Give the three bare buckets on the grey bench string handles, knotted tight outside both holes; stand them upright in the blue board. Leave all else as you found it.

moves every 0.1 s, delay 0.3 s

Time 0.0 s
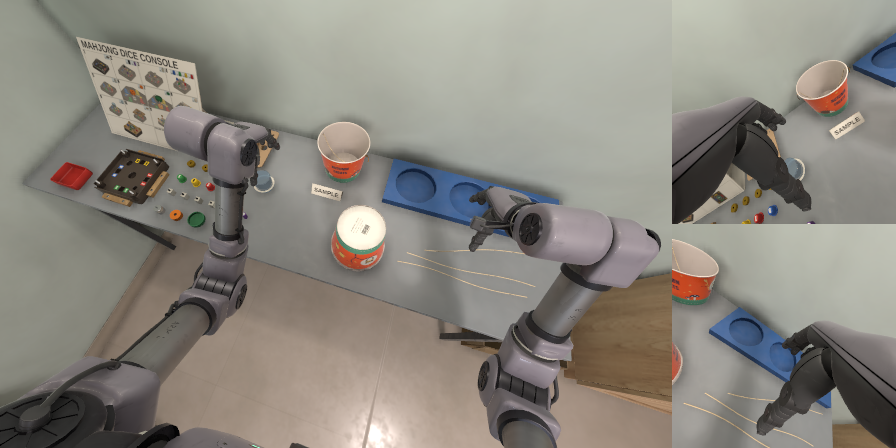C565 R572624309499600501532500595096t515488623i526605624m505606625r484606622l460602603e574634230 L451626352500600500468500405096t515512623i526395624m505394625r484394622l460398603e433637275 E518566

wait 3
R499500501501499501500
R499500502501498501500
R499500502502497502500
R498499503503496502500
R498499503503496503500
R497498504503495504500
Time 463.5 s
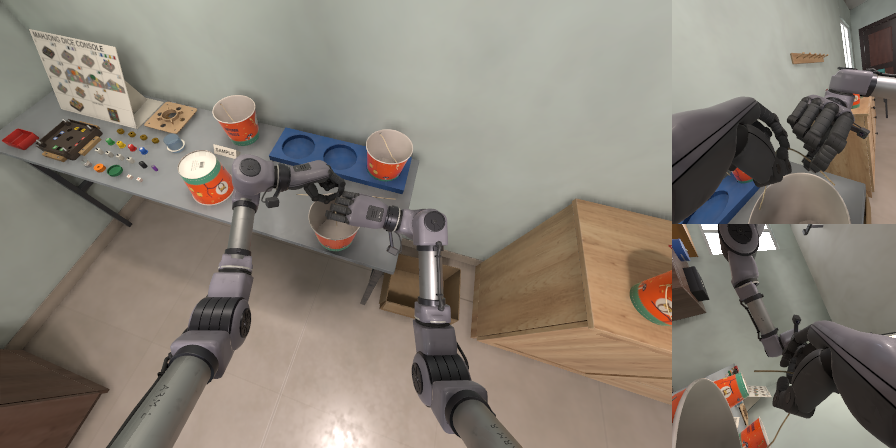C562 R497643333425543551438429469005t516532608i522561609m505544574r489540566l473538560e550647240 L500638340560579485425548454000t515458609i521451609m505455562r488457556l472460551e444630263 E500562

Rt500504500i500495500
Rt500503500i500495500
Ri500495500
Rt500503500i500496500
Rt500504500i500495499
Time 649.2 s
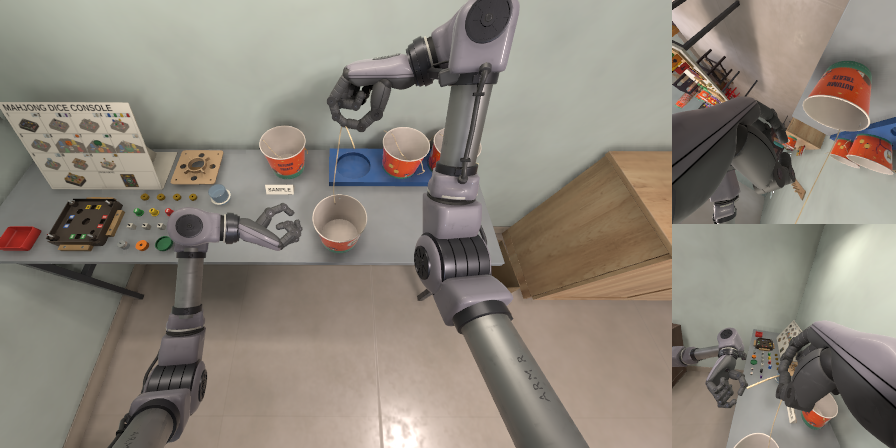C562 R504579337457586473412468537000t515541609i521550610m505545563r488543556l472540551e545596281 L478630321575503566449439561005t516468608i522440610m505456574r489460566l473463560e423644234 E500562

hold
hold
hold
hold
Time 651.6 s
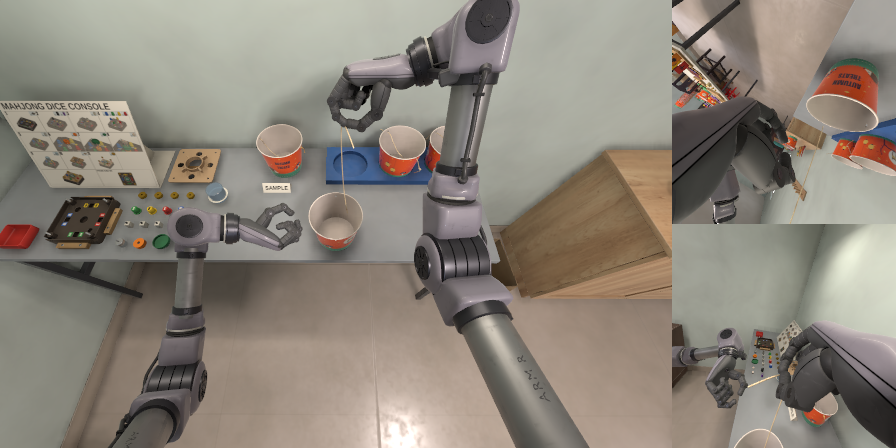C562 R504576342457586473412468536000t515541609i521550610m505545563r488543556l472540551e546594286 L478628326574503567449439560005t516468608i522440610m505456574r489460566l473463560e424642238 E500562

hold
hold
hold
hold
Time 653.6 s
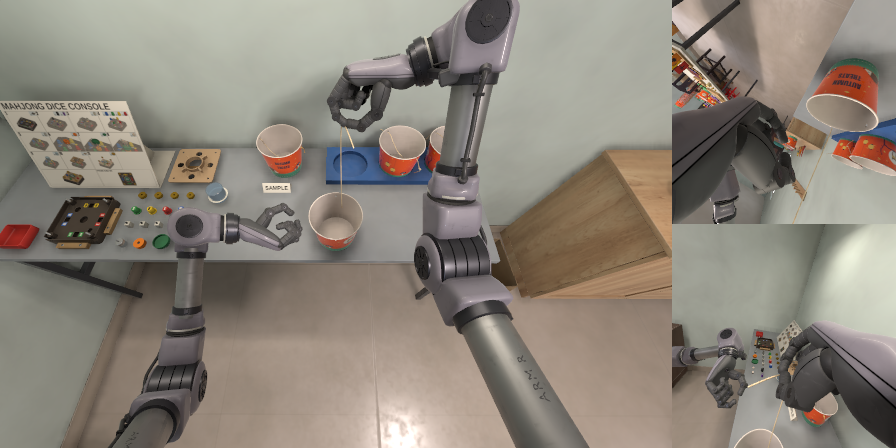C562 R504576342457586473412468536000t515541609i521550610m505545563r488543556l472540551e546594286 L478628326574503567449439560005t516468608i522440610m505456574r489460566l473463560e424642238 E500562

hold
hold
hold
R500506500 L501502498502501500500
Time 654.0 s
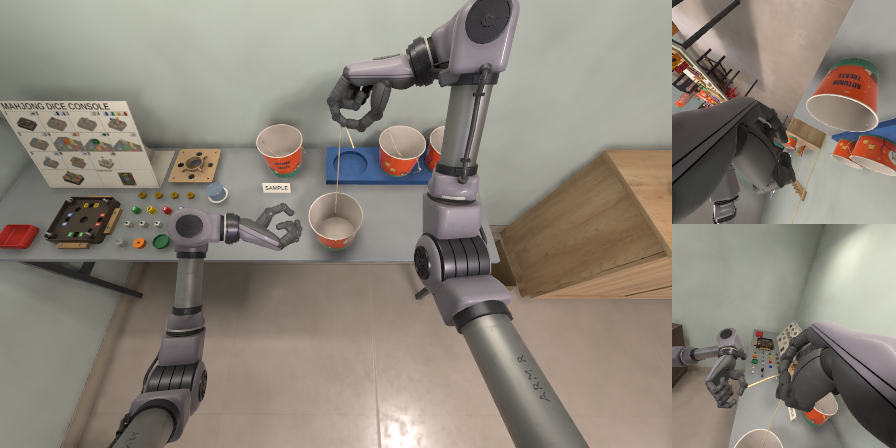C562 R504576342457586473412468536000t515541609i521550610m505545563r488543556l472540551e546594286 L478628326574503567449439560005t516468608i522440610m505456574r489460566l473463560e424642238 E500562

R499514500500500499500 L502505496504502501500
R498527500500500498500 L504509492507503501500
R497538500500500498500 L505513489510504502500
R496545500500500497500 L505516486512505502500
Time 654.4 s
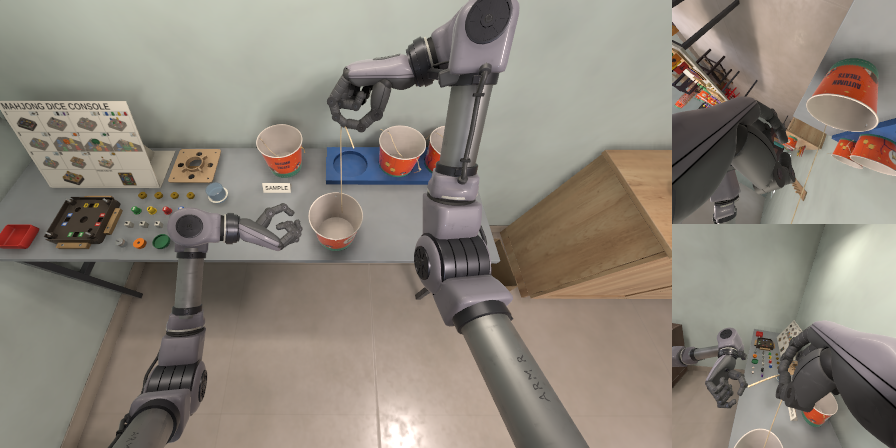C562 R504577342457586473412468536000t515541609i521550610m505545563r488543556l472540551e546594286 L478628326575502567449438560005t516468608i522440610m505456574r489460566l473463560e424643238 E500562

R497548501500500497500 L506516485513505503500
R497548501500500497500 L506516487513505503500
R497548501500501497500 L507516489513506502500
R497549501500501497500 L507518493512506502500
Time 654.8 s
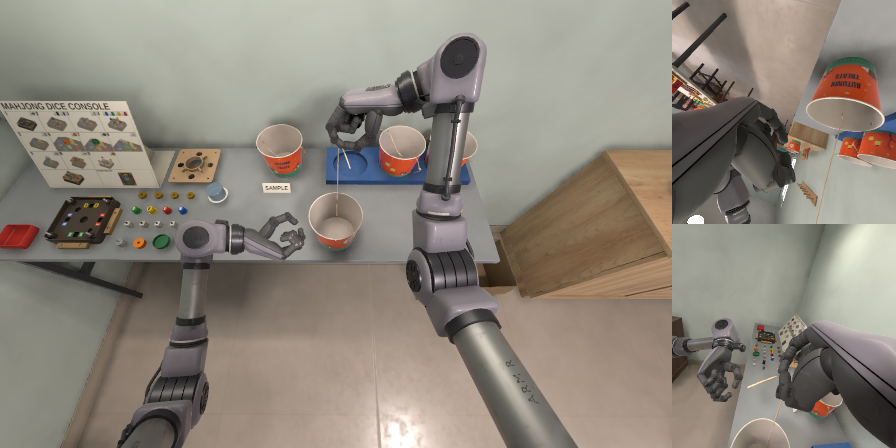C562 R502594342461588472411472536000t515541609i521550610m505545563r488543556l472540551e543605281 L480634320579495561455428552005t516468608i522440610m505456574r489460566l473463560e425646230 E500562

R497548502499501497500 L507518497511505502500
R498548503499501496500 L507519501510504502500
R498547503499501496500 L507519502510504502500
R498548502 L507519503510504502500
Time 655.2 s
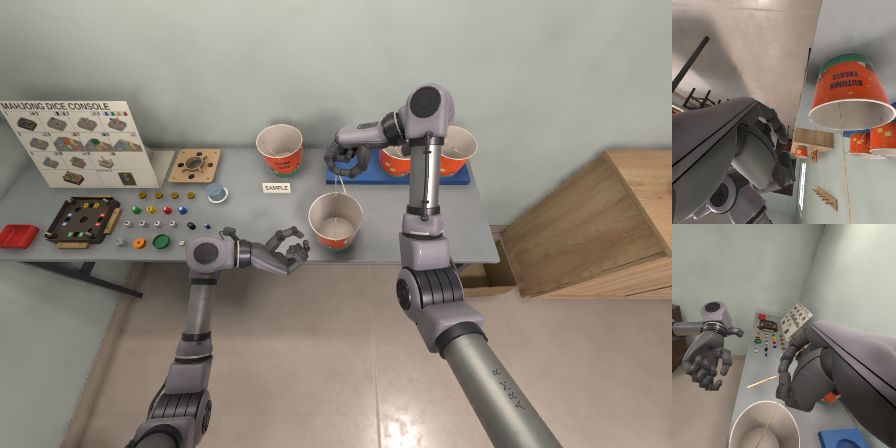C562 R501613343463589472410475537000t515541609i521550610m505545563r488543556l472540551e541611277 L483640316583488554461418542005t516468608i522440610m505456574r489460566l473463560e427648225 E500562

R498547502500501497500 L507518503510504502500
R498547503500501497500 L508518503510504502500
R498547503500500497500 L508518502511505503500
R499546503500500497500 L507517502511505503500
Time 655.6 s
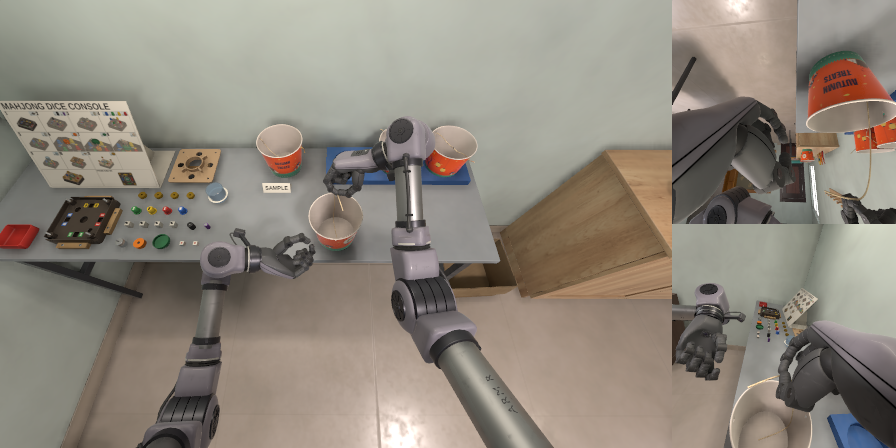C562 R501636344468590471410480538000t515541609i521550610m505545563r488543556l472540551e539617273 L486649317587482545466411530005t516468608i522440610m505456574r489460566l473463560e432649224 E500562

R499541503 L507515503509504502500
R498531503501501498500 L505512502507503501500
R499519502 L503507501505502501500
R499509501 L501503501
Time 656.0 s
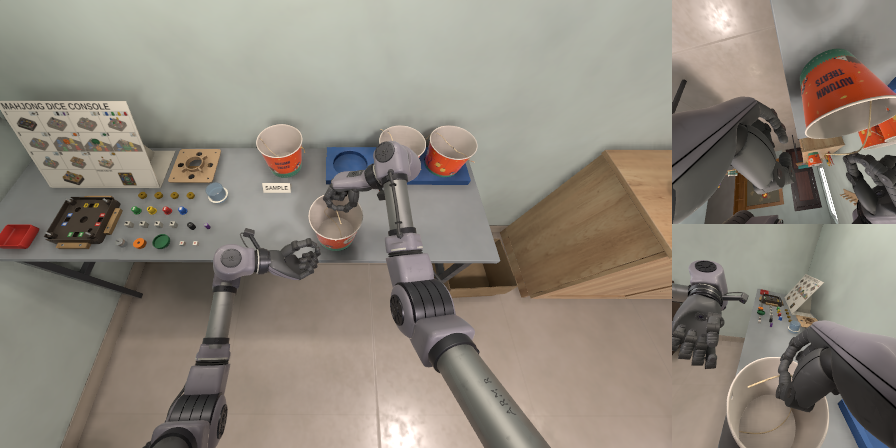C562 R500656345471591470409484538000t515541609i521550610m505545563r488543556l472540551e539617273 L490656317591478535471406518005t516468608i522440610m505456574r489460566l473463560e435649224 E500562

R500502501500500500500
hold
hold
hold
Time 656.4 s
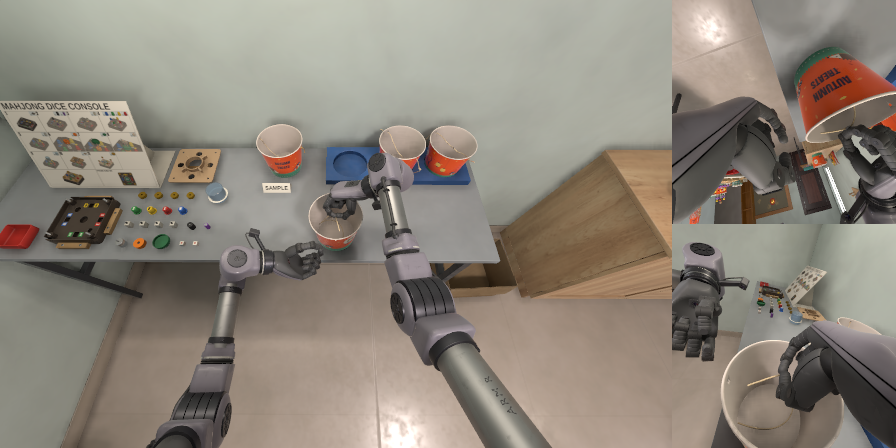C562 R499663345472592471409485539000t515541609i521550610m505545563r488543556l472540551e539616273 L491659318592477532472405513005t516468608i522440610m505456574r489460566l473463560e436649225 E500562

hold
R500504498496506501500
R500509496492512502500
R500512494490515503500
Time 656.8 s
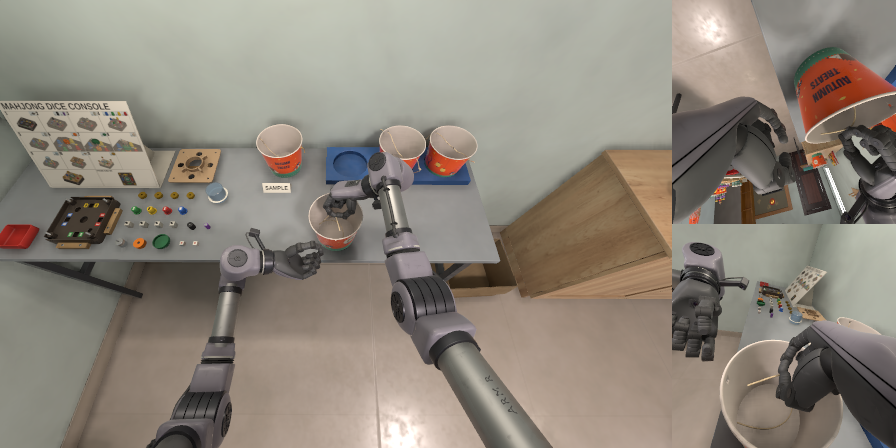C562 R499663346472592471409485539000t515541609i521550610m505545563r488543556l472540551e539616273 L491659318592477532472405513005t516468608i522440610m505456574r489460566l473463560e436649225 E500562

R499510495490514503500
R500506497493509502500 L500500500
hold
R500500500500501500500
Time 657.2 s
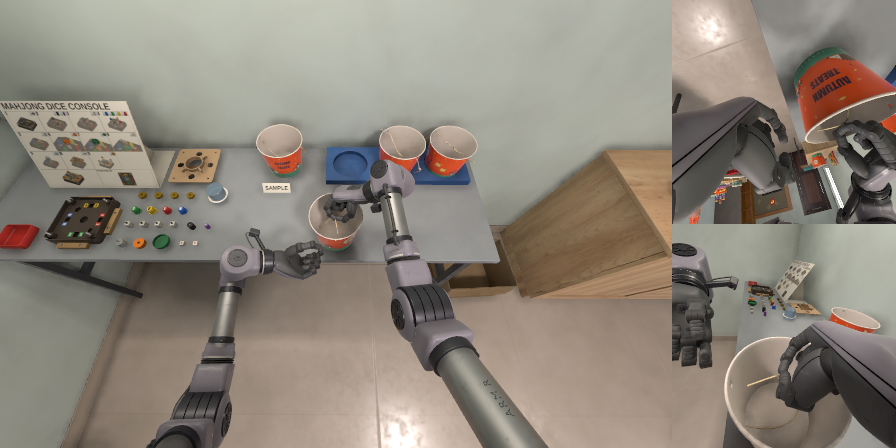C562 R499667344464587466417488555000t515541609i521550610m505545563r488543556l472540551e540622269 L491659318592477532472405513005t516468608i522440610m505456574r489460566l473463560e436649225 E500562

hold
hold
hold
hold
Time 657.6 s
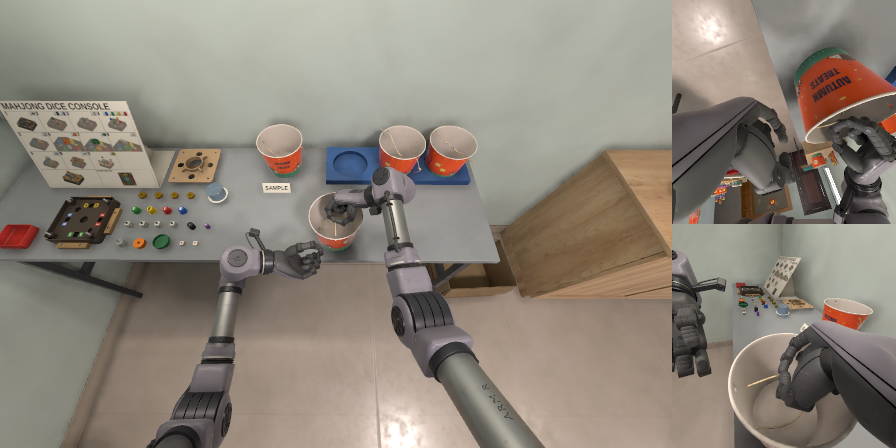C562 R499667343461585465421489560000t515541609i521550610m505545563r488543556l472540551e540623268 L491659318592477532472405513005t516468608i522440610m505456574r489460566l473463560e436649225 E500562

R500500499502501500500
R501499498503502500500
R502499495504503500500
R502498493503503500500
R501500492502502501500
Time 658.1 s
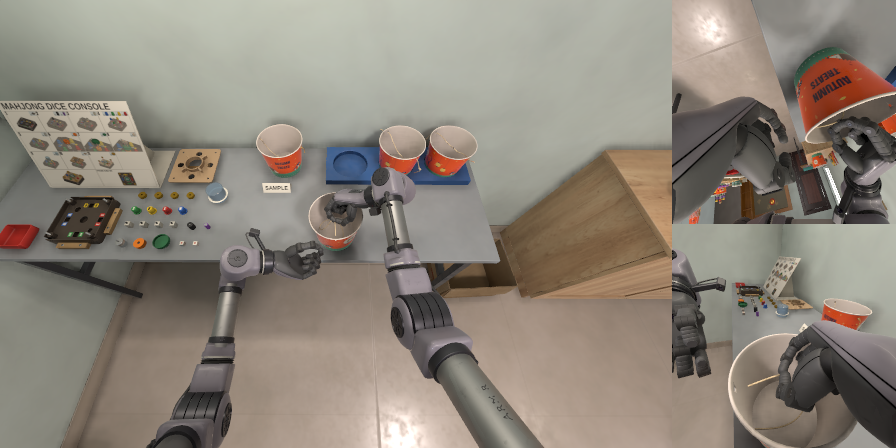C562 R499667343461586467421488560000t515541609i521550610m505545563r488543556l472540551e540625266 L491659318592477532472405513005t516468608i522440610m505456574r489460566l473463560e436649225 E500562

R500500492
R500500493
R500500493500499500500
R499500493501495500500
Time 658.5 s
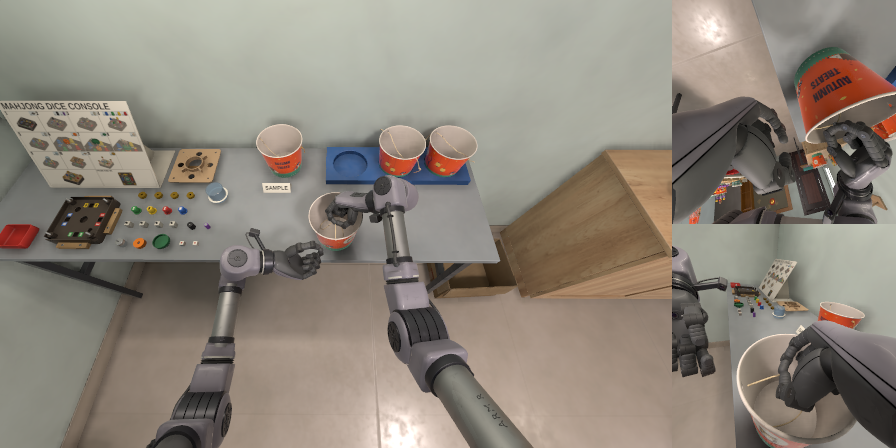C562 R500667340459587472424485563000t515541609i521550610m505545563r488543556l472540551e539630260 L491659318592477532472405513005t516468608i522440610m505456574r489460566l473463560e436649225 E500562

R498500492502490500500
R496500491503484500500
R495500490504479500500
R496500490505477500500
